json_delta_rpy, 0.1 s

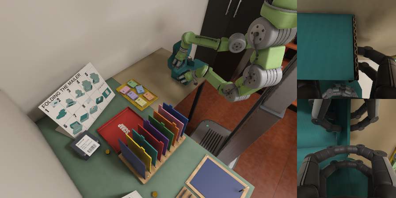R 540 9 888, 11 15 -98, 5 99 16, 0, tips 18 -5 129, 18 4 130, -18 5 130, -18 -5 130. L 492 18 817, 74 -5 -67, 7 100 0, 26, tips 19 17 130, 18 -26 130, -18 -18 130, -18 18 131. Base. Camera 61 930 1680, 42 -50 -76, -76 -64 0

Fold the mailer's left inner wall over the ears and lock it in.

{"left": {"grip": 0.16, "thumb": {"thumb_x": 0.0, "thumb_y": -1.3, "thumb_z": -0.4}, "index": {"index_x": 0.0, "index_y": 0.9, "index_z": 0.1}, "ring": {"ring_x": 0.0, "ring_y": -1.1, "ring_z": -0.5}}}
